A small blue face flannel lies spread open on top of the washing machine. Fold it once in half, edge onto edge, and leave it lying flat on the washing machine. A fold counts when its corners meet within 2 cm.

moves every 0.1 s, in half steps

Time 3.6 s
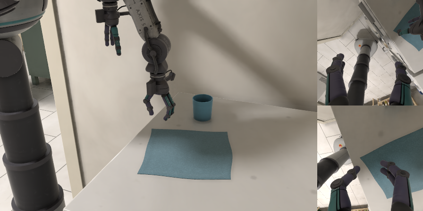C526 R494603448500600500585500448035t500477596i508523597m492523597e470509448 L466565472500600500534500406083t500550596i508451597m492451597e443505520

R500522500e498524501 L498522501e498528501
Re498510501
hold
hold
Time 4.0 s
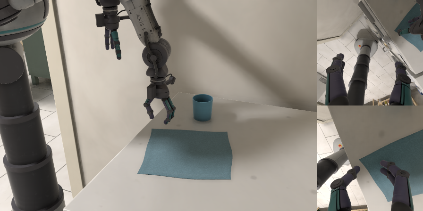C526 R494605448500600500585500448035t500477596i508523597m492523597e469512449 L466567472500600500534500406083t500550596i508451597m492451597e443509520

hold
hold
R497510499
R497522499
R499530498
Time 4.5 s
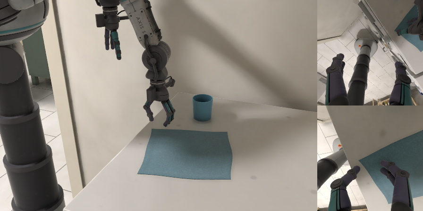C526 R494607448500600500585500448035t500477596i508523597m492523597e470514448 L466567472500600500534500406083t500550596i508451597m492451597e443509520

R499532498
R500528500
R500522500
R499512498
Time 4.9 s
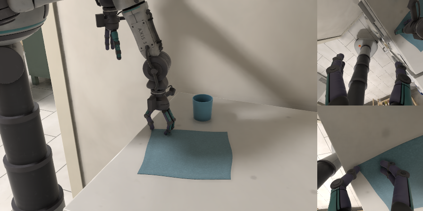C526 R494613448500600500585500448035t500477596i508522597m492522597e471519448 L466567472500600500534500406083t500550596i508451597m492451597e443509520

hold
L502500499
hold
Rt500502500i500499500m500499500
R499506498501500502500t500505500i500496500m500495500
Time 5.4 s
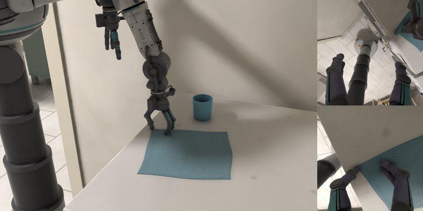C526 R494613447500600500585500448035t500476596i508522596m492522596e471519448 L466567472500600500534500406083t500550596i508451597m492451597e443509520

R501504497502500504500
R503504496
R503504496t500505500i500496501m500496501
R503504496t500505500i500496501m500496501
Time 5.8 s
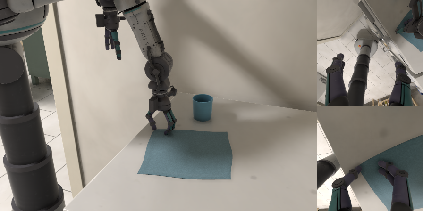C526 R495613447499600501585501448027t500480596i508519596m492519596e471520447 L466567472500600500534500406083t500550596i508451597m492451597e443509520

R505504496t500505500i500496501m500496501
R505504496t500505500i500496500m500495500
R505504496t500505500i500496500m500495500
R503504496t500505500i500496500m500496500
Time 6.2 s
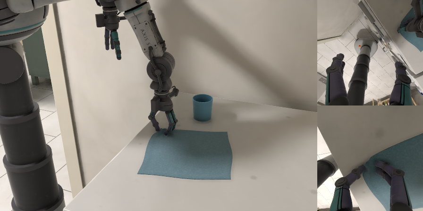C526 R496613446499600501585501448017t500485596i508513596m492513596e471520447 L466567472500600500534500406083t500550596i508451597m492451597e443509520

R505504496t500505500i500496501m500496501
R505504496t500505500i500496500m500496500
R505504496t500505500i500496500m500496500
Rt500505500i500496500m500495500
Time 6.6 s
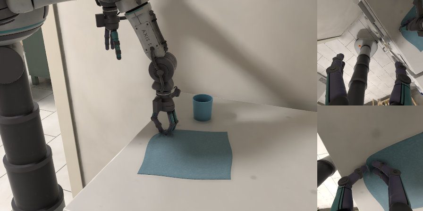C526 R497613446499600501585501448008t500490596i508509596m492509596e472521446 L466567472500600500534500406083t500550596i508451597m492451597e443509520

R503504496t500505500i500496500
R502502499t500505500i500496500m500496500
R500500500t500505500i500496500m500495500
Rt500506500i500496500m500495500
